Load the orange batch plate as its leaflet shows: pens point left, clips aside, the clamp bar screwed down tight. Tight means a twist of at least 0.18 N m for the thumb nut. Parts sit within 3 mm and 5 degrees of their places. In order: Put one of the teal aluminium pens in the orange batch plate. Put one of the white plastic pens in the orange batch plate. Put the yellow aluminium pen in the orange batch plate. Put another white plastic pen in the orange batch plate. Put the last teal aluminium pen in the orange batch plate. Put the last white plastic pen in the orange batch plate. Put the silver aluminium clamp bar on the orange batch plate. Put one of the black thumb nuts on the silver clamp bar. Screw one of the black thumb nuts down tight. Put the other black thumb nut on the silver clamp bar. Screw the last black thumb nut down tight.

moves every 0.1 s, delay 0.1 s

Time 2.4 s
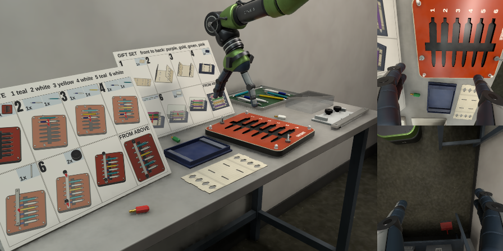C521 R734596637500600500433500574126t500425646i512574647m488574647e719507571 L537585531500600500567500426126t500575645i512426647m488426647e579493486

hold
hold
hold
hold
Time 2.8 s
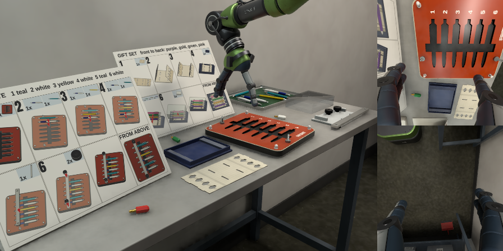C521 R735596637500600500433500574126t500425646i512574647m488574647e719507570 L538585531500600500567500426126t500575645i512426647m488426647e579493486

hold
hold
hold
hold
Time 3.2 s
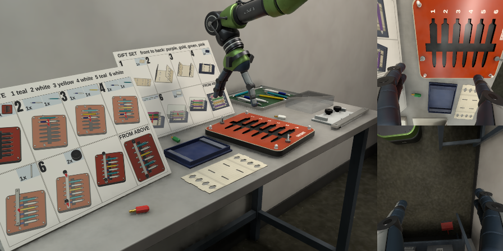C521 R735596637500600500433500574126t500425646i512574647m488574647e718507570 L537585531500600500567500426126t500575645i512426647m488426647e579493486

hold
hold
hold
hold
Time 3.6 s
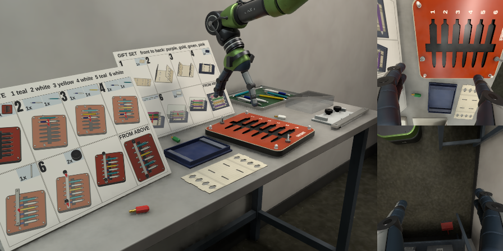C521 R735596637500600500433500574126t500425646i512574647m488574647e718506570 L537585531500600500567500426126t500575645i512426647m488426647e579493486

hold
hold
hold
hold
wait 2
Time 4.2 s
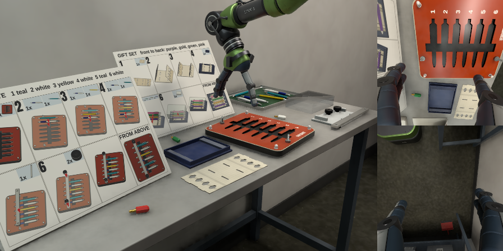C521 R735596637500600500433500574126t500425646i512574647m488574647e718507570 L537585531500600500567500426126t500575645i512426647m488426647e579493486

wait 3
R497498498500498500500t500506500i500494500m500494500 L494499492502503501500
R494497498500495500500t500512500i500488500m500488500 L485501487503507502500
R489495498501492501500t500511500i500489500m500489500 L473502478505513503500
R485493497501489501500t500511499i500490499m500490499 L464501470507517504500
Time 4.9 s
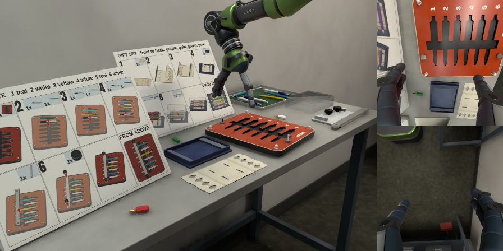C521 R734596637500600500431500572114t500433646i512565647m488565647e718507570 L535585530499600502564502423126t500575645i512426647m488426647e579495484

R481493495501487501500t500511499i500489499m500489499 L457500460507521504500
R480493494501486500500t500511500i500489500m500489500 L456499452505522505500
R479493493501486500500t500512500i500488500m500488500 L459497445503522505500
R479493493501486500500t500513496i500487496m500487496 L464495441501520505500
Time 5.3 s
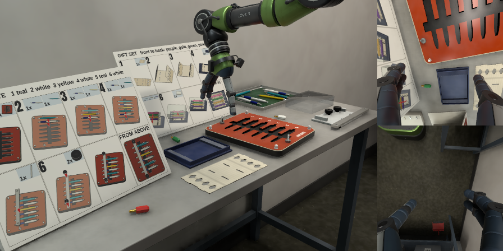C521 R728594636499600501422499562089t500447645i512552647m488552647e715512565 L521585519496600509546510412126t500575645i512426647m488426647e578502476

R479493492500486500500t500512493i500488493m500488493 L468492437499518504500
R479492491500486500500t500513486i500487486m500487486 L471489435498517503500
R479492490500486500500t500512487i500488487m500488487 L475487434497515502500
R479492489500486500500t500511491i500489491m500489491 L480486434496513501500
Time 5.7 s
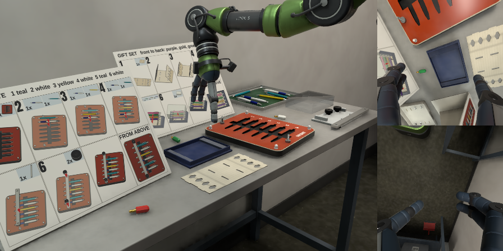C521 R722592634499600501413499550055t500463636i512535637m488535637e712517559 L511583500494599510527511404126t500575645i512426647m488426647e580511464

R479492488500486500500t500511496i500490496m500490496 L485487434495510500500
R478492488500486500500t500510499i500494499m500494499 L489489435494508500500
R478492486500486500500t500505500i500495500m500495500 L490490434494506499500
R477492486500486500500t500505500i500495500m500495500 L491490433494505498500
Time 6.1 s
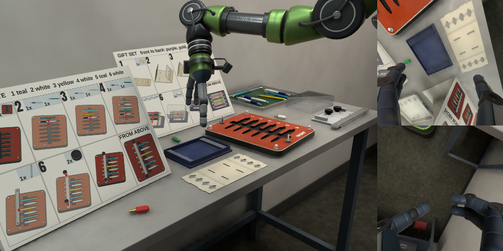C521 R715590631499600501407499536032t500476630i512524630m488524630e709521553 L505579480495600506516507401126t500575645i512426647m488426647e582517455

R476493484500486500500t500501500i500499500m500499500 L493491433495503497500
R475493482500486500500t500504498i500498499m500498499 L495493432496500497500
R474493481500486499500t500501500i500498500m500498500 L496495432497498496500
R474492479500486499500t500503499i500498500m500498500 L495496431498495496500
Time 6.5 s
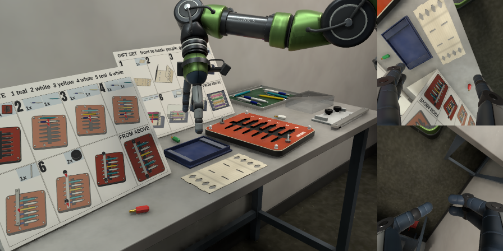C521 R707587627499600501402499522025t500479629i512522630m488522630e707525546 L503577459498600501513502401126t500575645i512426647m488426647e583520447

R473492479500486500500t500505498i500496499m500496499 L495496430499494496500
R472492478500486500500t500499500i500500501m500500501 L495497429499493497500
R472494477500486500500t500498501i500500501m500500501 L497497429500493497500
R472494476499486500500 L498497430500493498500
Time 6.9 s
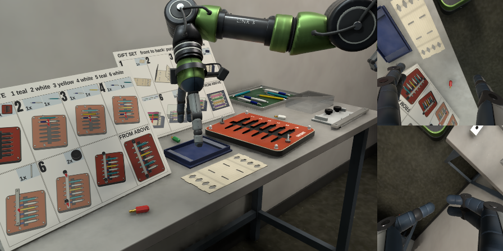C521 R699585620500600501400500507021t500481628i512519630m488519630e704528539 L501576438502600500519500402126t500575645i512426647m488426647e581521439

R473496474499486500500 L499498430500493498500
R473497474499486500500 L500500430500493499500
R473498474499486500500 L502499430500493499500
R473498474499486501500 L503498429500492500500
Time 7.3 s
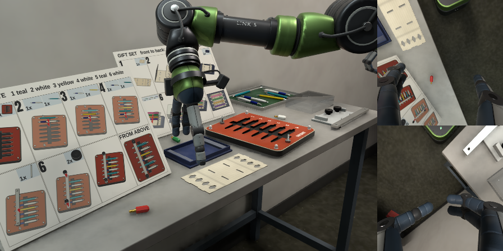C521 R690584613500600500400500491023t500479629i512520631m488520631e703531531 L500576416505600501527500404126t500575645i512426647m488426647e580520430

R473498474500486501500 L505496430500492500500
R473499473500485501500 L506495431500492500500
R473499472500485501500 L508495433499493501500
R473500471500486500500 L509494433499493501500
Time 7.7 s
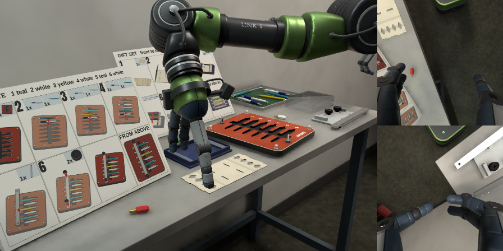C521 R681584604500600500403500476023t500479629i512520631m488520631e703533525 L501575394505600502535500406126t500575645i512426647m488426647e578519422

R474500472500486500500 L510494434499493501500
R475499473500486500500 L510495435499492501500
R476499473499486501500 L513496435499492501500
R477499474500486501500 L515496434499492502500
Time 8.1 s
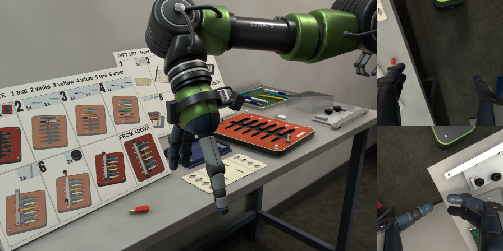C521 R672583596500600500408500461023t500479629i512520631m488520631e703534518 L503574374504600502542500409126t500575645i512426647m488426647e577517413

R476500474500486501500 L517495433498492502500
R476501473500486500500 L517494433498492502500
R476501472500486500500 L518493433498492502500
R478501471500486500500 L518492435499492502500
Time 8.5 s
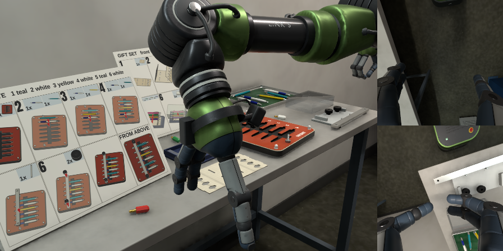C521 R664583588500600500415500448023t500479629i512520631m488520631e704535513 L507573353502600501550500413126t500575645i512426647m488426647e577515404

R481502474500488501500 L518493443499493501500
R485503479500490501500 L515492454499494501500
R491503487 L511494471
hold
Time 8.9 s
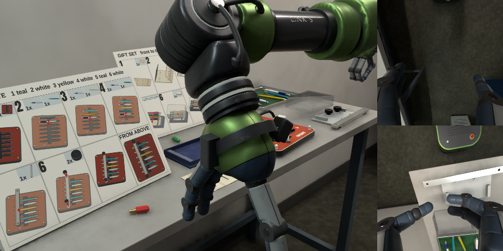C521 R658584580500600501422500438023t500479629i512520631m488520631e706536510 L512571335500600501556500417126t500575645i512426647m488426647e576511395

hold
R500500500
hold
hold
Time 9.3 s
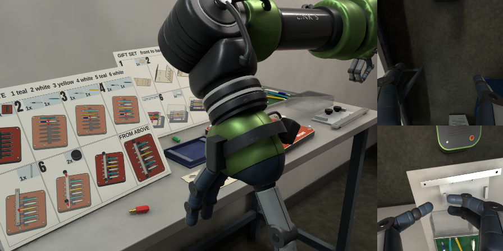C521 R657584579500600500423500436023t500479629i512520631m488520631e706536509 L513570333500600500557500418126t500575645i512426647m488426647e576510393

hold
hold
R502499500 L502498500
R503499500 L503498500
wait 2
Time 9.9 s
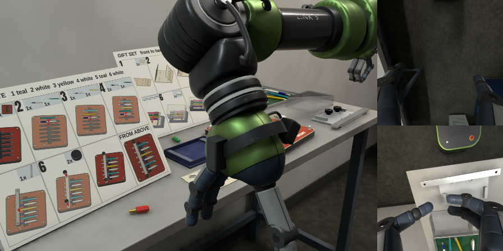C521 R657584579500600500423500436023t500479629i512520631m488520631e706536509 L513570333500600500557500418126t500575645i512426647m488426647e576510393

hold
hold
Rt500493507i500506506m500506506
Rt500476516i500523515m500523515
Rt500458517i500542516m500542516
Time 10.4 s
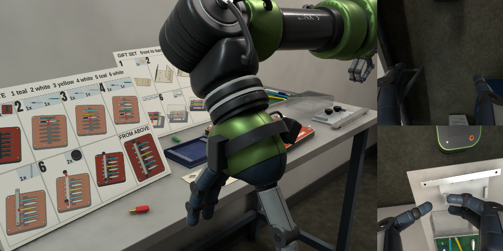C521 R657584579500600500423500436030t500476633i512523635m488523635e706536509 L513570333500600500557500418126t500575645i512426647m488426647e577510393

Rt500457510i500546509m500546509
hold
Ri500516498m500516498
Rt500493498
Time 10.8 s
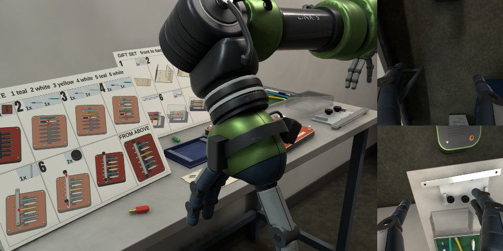C521 R657584579500600500423500436123t500430647i512571648m488571648e706536509 L513570333500600500557500418126t500575645i512426647m488426647e577510393

hold
hold
B505500500
B513500500
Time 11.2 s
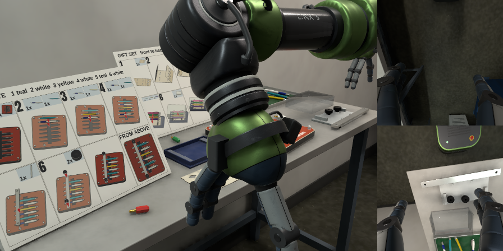C521 R657584579500600500423500436126t500425646i512573647m488573647e706536509 L513570333500600500557500418126t500575645i512426647m488426647e577510393

B523500500
B532500500
B540500501
B547500501
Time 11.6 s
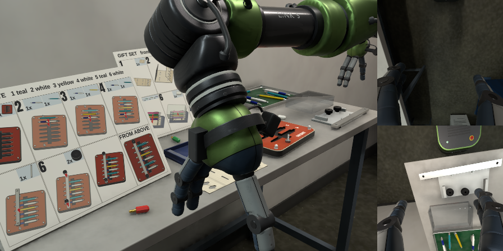C521 R651584586499600501423500436126t500425646i512573647m488573647e701536515 L507570340500600500557500418126t500575645i512426647m488426647e571510399

B553499501
B558499500
B560500501
B561500501
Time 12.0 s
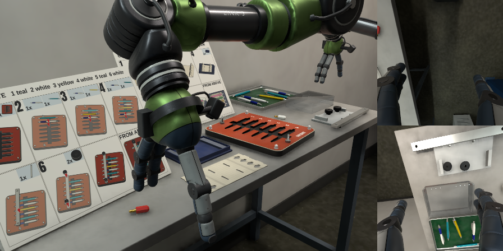C521 R635584603500600500423500436126t500425646i512573647m488573647e687536531 L492570357500600500557500418126t500575645i512426647m488426647e557510415

B561500501
B559499500
B555500500
B549500500
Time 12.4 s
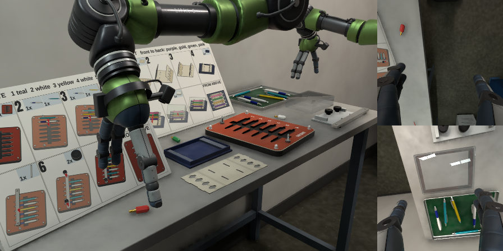C521 R618584622500600500423500436126t500425646i512573647m488573647e670536549 L475570375500600500557500418126t500575645i512426647m488426647e541510433

B543500501
B536499501
B527500500
B517500500
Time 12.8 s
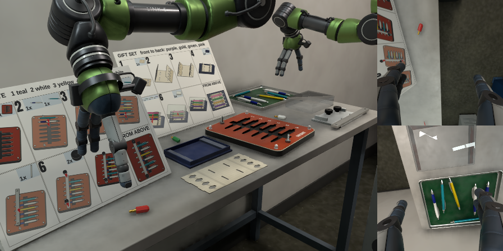C521 R606584634500600500423500436126t500425646i512573647m488573647e658536563 L464570387500600500557500418126t500575645i512426647m488426647e529510446

B508500500
hold
hold
hold
